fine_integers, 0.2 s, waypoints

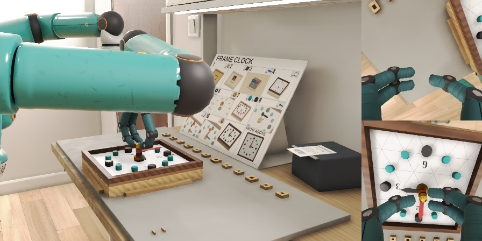R 440 -9 75, 0 3 -100, -16 99 2, 19, tips 0 -18 130, 12 17 131, -12 17 131. L 460 232 128, -1 0 -100, -57 -82 1, 22, tips 0 20 129, 12 -19 130, -12 -19 130. Base. Camera 121 -825 337, 46 86 -22, 88 -47 -1
44018,-874,7549,-2561,31298,393,1853,0,-1844,12961,1152,1711,13083,-1152,1726,13054,46049,23151,12783,29923,-9311,-175,2163,0,1974,12913,1152,-1905,13035,-1152,-1892,12999,0,0,0

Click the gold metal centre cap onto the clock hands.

43986,-527,8749,-2560,31272,203,1838,0,-1771,12954,1151,1698,13091,-1151,1773,13069,46018,23148,12772,29923,-9310,-172,2206,0,2014,12867,1152,-1915,13027,-1152,-1945,12969,-3,10,-1
